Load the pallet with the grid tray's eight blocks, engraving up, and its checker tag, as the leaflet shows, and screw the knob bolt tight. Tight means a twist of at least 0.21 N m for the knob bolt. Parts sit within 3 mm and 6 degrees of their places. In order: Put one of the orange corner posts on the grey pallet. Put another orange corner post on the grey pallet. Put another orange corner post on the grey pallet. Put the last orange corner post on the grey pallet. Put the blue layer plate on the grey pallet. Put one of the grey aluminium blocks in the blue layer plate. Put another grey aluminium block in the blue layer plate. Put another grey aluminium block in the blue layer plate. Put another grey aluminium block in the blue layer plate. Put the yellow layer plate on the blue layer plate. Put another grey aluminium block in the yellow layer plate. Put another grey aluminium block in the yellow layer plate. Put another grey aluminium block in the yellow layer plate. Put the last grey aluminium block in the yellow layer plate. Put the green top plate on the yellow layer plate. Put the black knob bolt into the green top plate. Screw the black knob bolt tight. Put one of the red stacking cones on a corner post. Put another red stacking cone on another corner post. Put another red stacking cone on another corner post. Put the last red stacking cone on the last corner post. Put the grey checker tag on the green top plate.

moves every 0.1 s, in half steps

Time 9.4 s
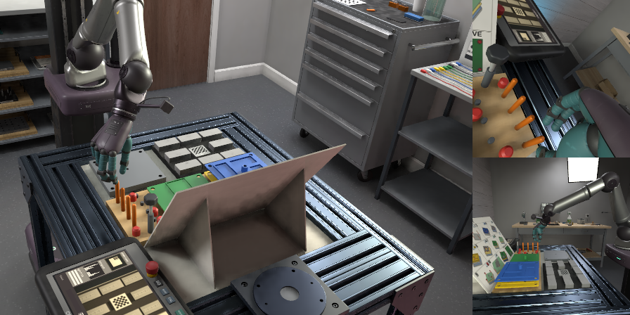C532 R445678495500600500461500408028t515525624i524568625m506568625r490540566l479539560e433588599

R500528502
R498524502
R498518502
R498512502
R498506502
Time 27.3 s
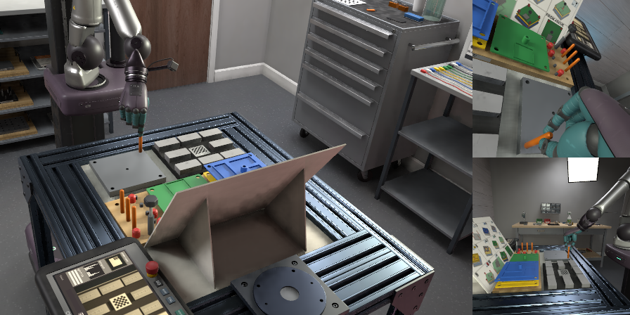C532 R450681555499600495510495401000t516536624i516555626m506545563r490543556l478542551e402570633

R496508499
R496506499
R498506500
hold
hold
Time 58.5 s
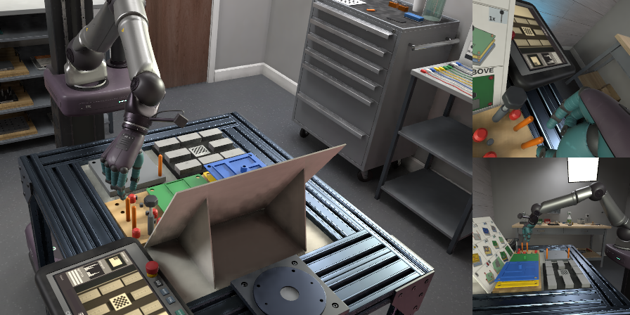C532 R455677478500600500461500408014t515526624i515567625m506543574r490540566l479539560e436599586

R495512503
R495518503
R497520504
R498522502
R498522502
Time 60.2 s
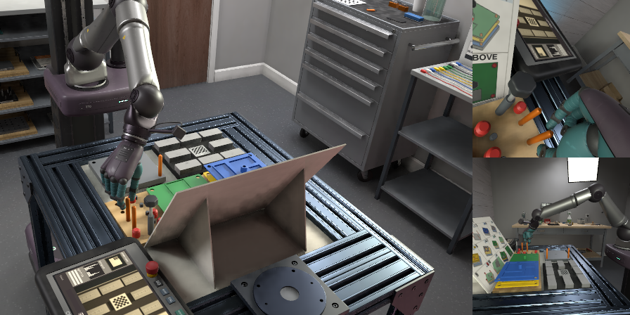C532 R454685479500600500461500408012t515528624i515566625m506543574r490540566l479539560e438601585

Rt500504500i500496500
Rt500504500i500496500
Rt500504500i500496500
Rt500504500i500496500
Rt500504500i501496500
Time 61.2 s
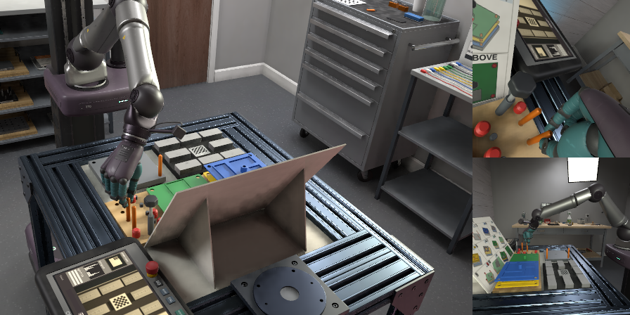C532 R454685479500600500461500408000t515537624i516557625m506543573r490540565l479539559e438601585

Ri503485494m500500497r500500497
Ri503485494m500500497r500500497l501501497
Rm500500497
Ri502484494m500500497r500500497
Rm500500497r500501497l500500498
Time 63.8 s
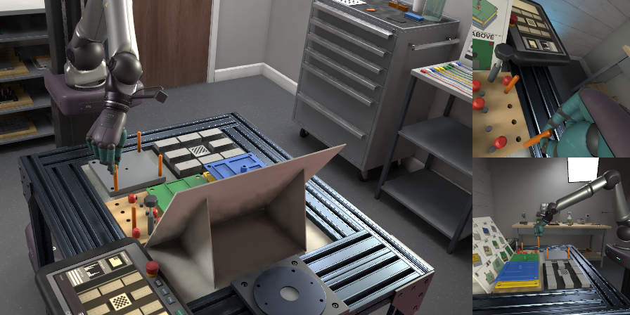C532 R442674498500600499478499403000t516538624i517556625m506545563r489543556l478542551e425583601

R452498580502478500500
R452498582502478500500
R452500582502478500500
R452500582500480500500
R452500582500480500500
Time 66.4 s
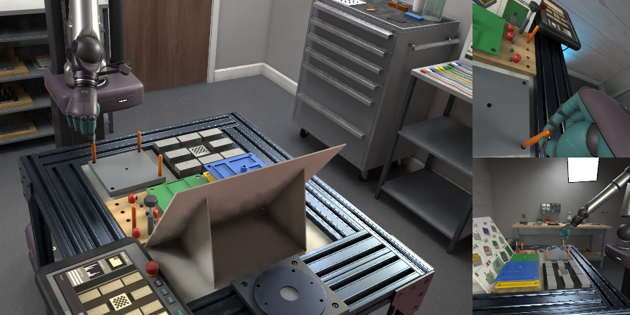C532 R420679536500600496510496401000t517538624i517556625m506545563r489543556l478542551e397570629

R493506503496500499500
hold
R498502502498500500500
hold
hold
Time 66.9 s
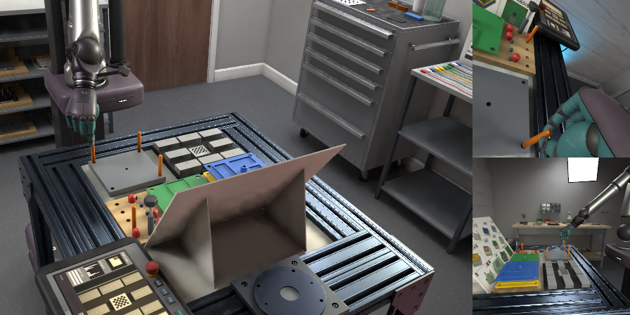C532 R419680536501600494510494401000t517538624i517556625m506545563r489543556l478542551e398570629

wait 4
R498500500
R498502500t503515495i502484493
R498502502
R498502502
R498504502
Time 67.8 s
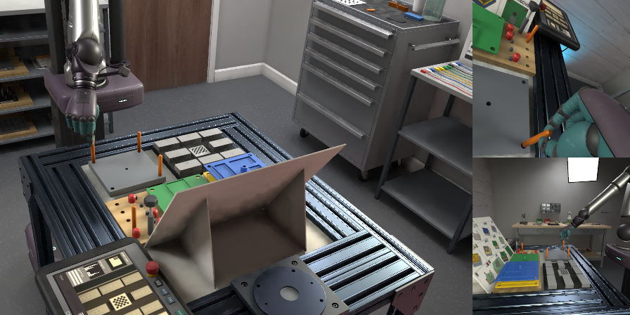C532 R419681536501600494510494401000t517537624i516556625m506545563r489543556l478542551e398570629

R498506502
hold
R498506502
Rt501516494
R500502500
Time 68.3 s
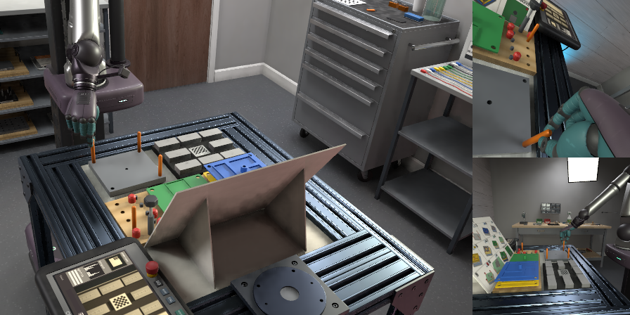C532 R419682536501600494510494401000t517537624i516556625m506545563r489543556l478542551e399570629

hold
hold
hold
hold
R498500502
R498504502
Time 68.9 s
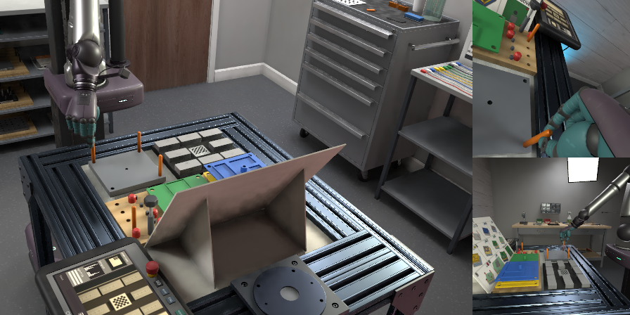C532 R419682536501600494510494401000t517538624i516556625m506545563r489543556l478542551e399570628

R498506502
R498508502
R498508500
R498510500
R498510500
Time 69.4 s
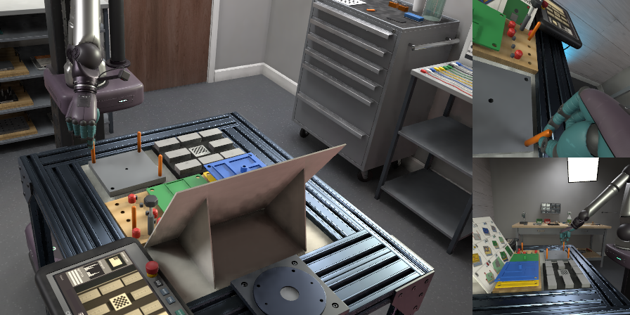C532 R419684536501600494510494401000t517538624i516556625m506545563r489543556l478542551e401571627

R498510500
R498510502
R500508502t500516494
R498510502
R498510500
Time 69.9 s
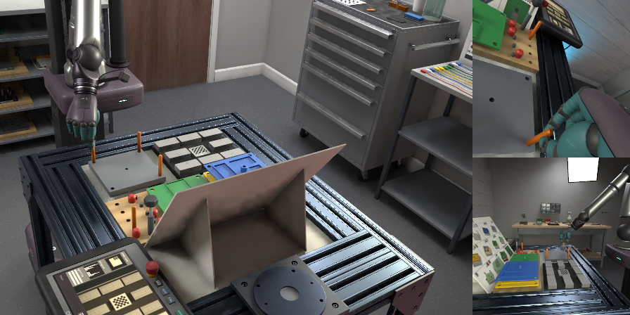C532 R419685536501600493510493401000t516538624i516556625m506545563r489543556l478542551e403571626

R498510500
R498510500
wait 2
R498508500t501511496i502488495
R498506500t500504499i500496499
R498504500t500499500i500501500
Rt500497500i500503500
Rt500495500i499505500
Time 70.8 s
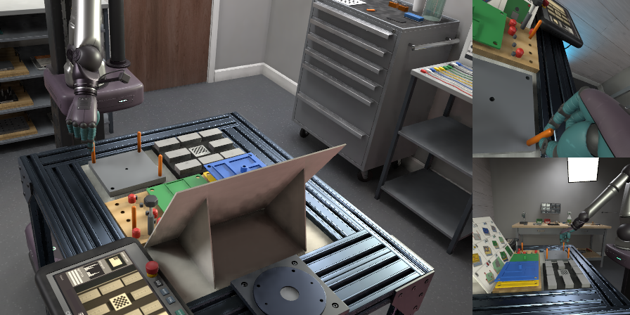C532 R419685536501600494510494401000t516536624i516558625m507545563r489543556l478542551e403571626

R500498500t500490500i499510500m500501503r500498504l500498504
Rm500499504r500499504l500499503
Ri500505500m500499508r501498507l501498506
Rl501499504
Rm500501504r500500504l500500503
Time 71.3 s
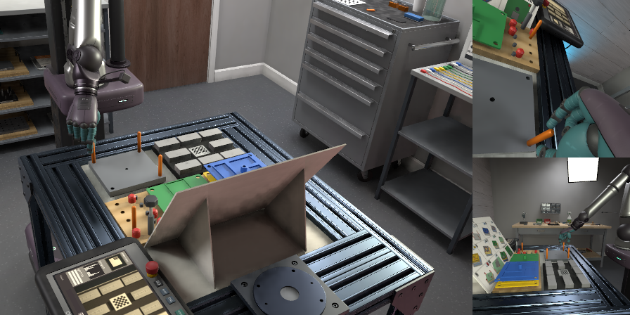C532 R419685536501600494510494401014t516527624i515567625m507543570r490541562l479539557e403571626

R498500502t499500500m500500502r500500502l500500502
Rm500500502r500500502l500500502
hold
Rm500500502r500500502
R498496500
R498490500
R498480500
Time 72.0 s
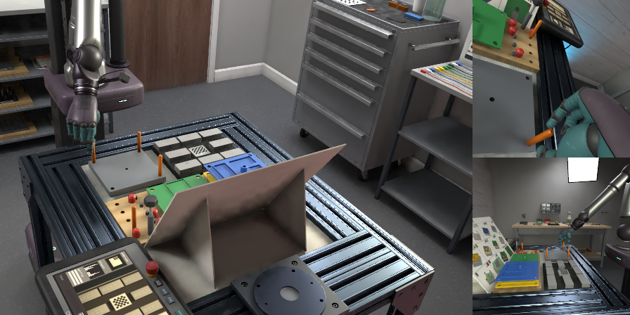C532 R419685536501600494510494401014t515526624i515567625m507544574r490541566l479539559e402571626

R498472502
R500464500
R505460497500502500500
R510462487500504500500
R518466474500506500500
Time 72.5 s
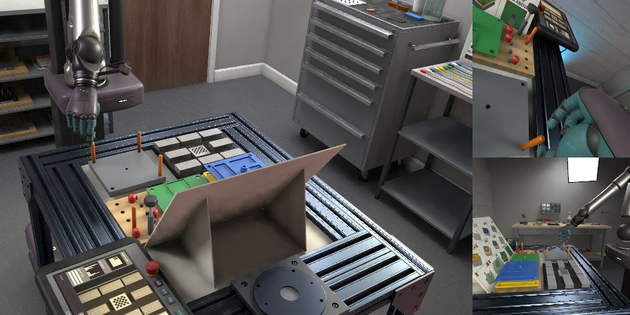C532 R420678536501600494509494401014t515526624i515567625m507544574r490541566l479539559e397570630

R528476458502510498500
R538482443502514498500
R548490432502518498500
R553494425502520500500
R556498419502520500500e564522432
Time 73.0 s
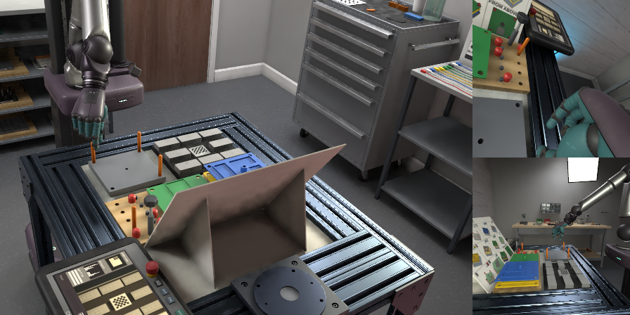C532 R428675524500600495499495400014t515526624i515567625m507544574r490541566l479539559e405572623

R559500415502520500500
R557500413502520498500
R557500413502520498500
R555498413502520498500
R555496415500520500500
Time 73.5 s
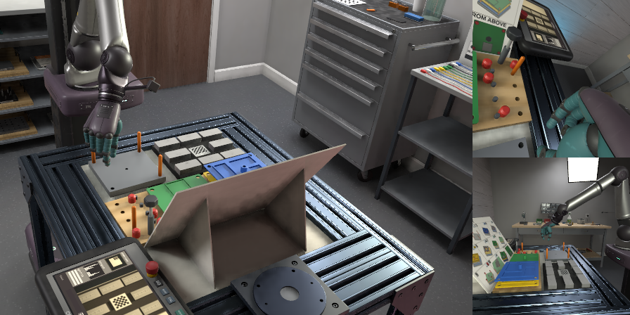C532 R438675509500600497486497401014t515526624i515567625m507544574r490541566l479539559e418578608

R554496417500520500500
R556498417502522500500
R554498417502520498500
R552498417502520498500
R550498418500520498500
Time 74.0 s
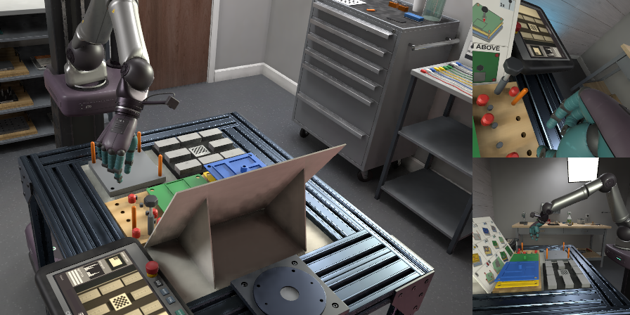C532 R451674490500600499471499404014t515526624i515567625m507544574r490541566l479539559e429588595

R547500422500518500500
R540502431500514500500
R529506437502510500500
R518508448500508498500
R510510459
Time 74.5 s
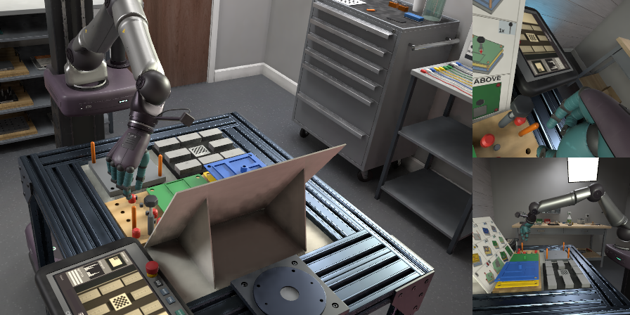C532 R459675476500600500462500408014t515526624i515567625m507544574r490541566l479539559e435601583

R502508472
R501506482
R499502490500500500500
hold
hold
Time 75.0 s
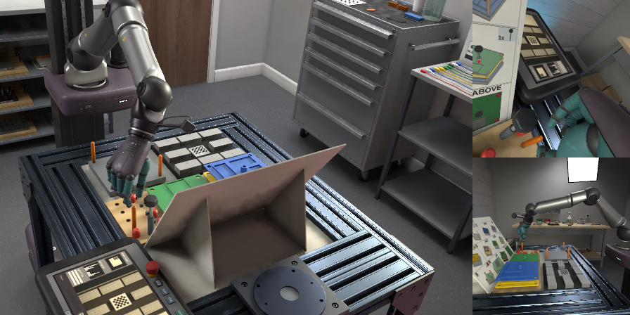C532 R459676472500600500461500408014t515526624i515567625m507544574r490541566l479539559e436605579

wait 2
R498500502
R498502500
R498508500
R500510500
R500514500
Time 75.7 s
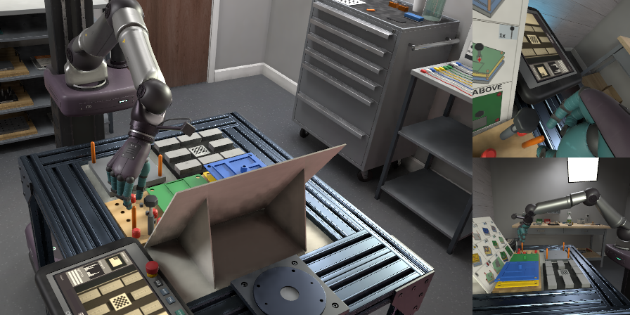C532 R459678471500600500461500408014t515526624i515567625m507544574r490541566l479539559e436606579

R500516502
R498520502
R496520501
R496520499
R496518499
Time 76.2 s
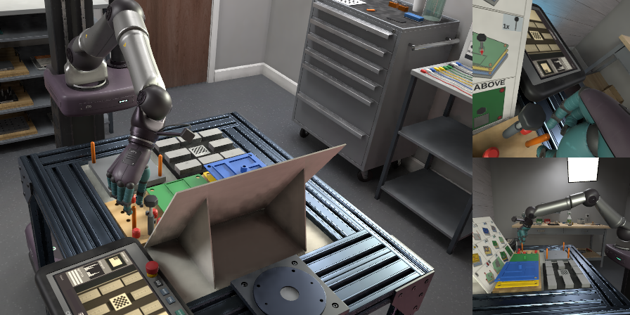C532 R459682471500600500461500408014t515526624i515567625m507544574r490541566l479539559e437607578

R496514499
R496510501
hold
R498502502
hold
hold
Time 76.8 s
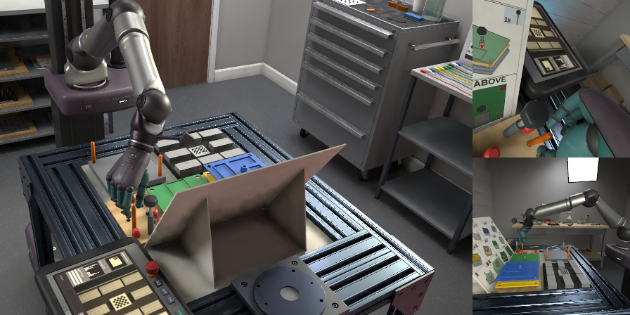C532 R459684471500600500461500408014t515526624i515567625m507544574r490541566l479539559e437608578

Rt500504500i499497500
hold
Ri500496500
Rt500503500i500496500
Rt500503500i500496500
Rt500503500i500496500
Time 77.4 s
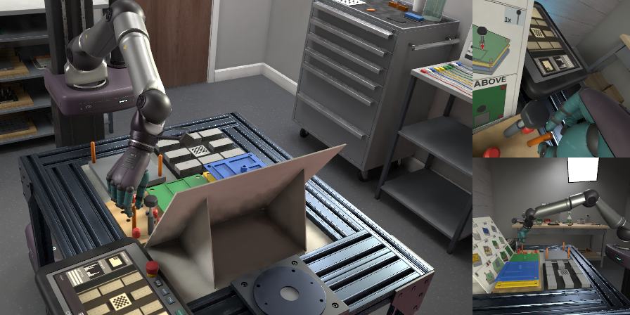C532 R459684471500600500461500408007t515531624i515562625m507544574r490541566l479539559e437608578

Rt500503500i500496500
Rt500503500i501496500
Rt500503500i501496500
Rt500503500i501496500
Rt500499500i500499500
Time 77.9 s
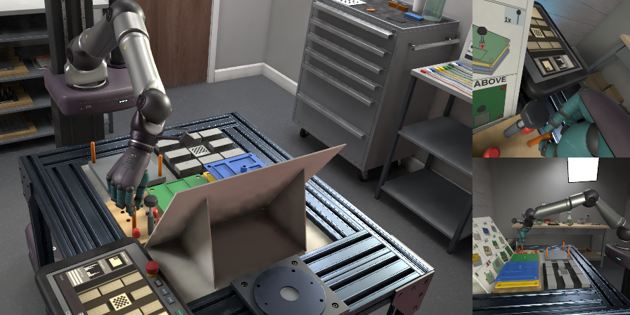C532 R459684471500600500461500408001t515535624i516557626m507544574r490541566l479539559e437608578

Rt501506498i501494498m500500499r500500499
Rt501512496i502488495m500500497r500500497l500500497
Rt502517494i503485494l501500497
Ri502486494m500500497r500500497
Ri502486494m500500497r500500497l501501498
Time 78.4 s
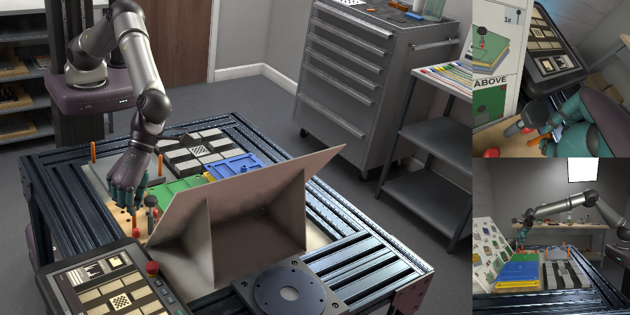C532 R459684471500600500461500408000t515536624i517556625m507544570r490541563l479539556e437608578

Rm500500497l500500498
Rm500500497r500500497l500500498
Rm500500497r500500497l500500498
hold
Rm500500497r500501497l500501498
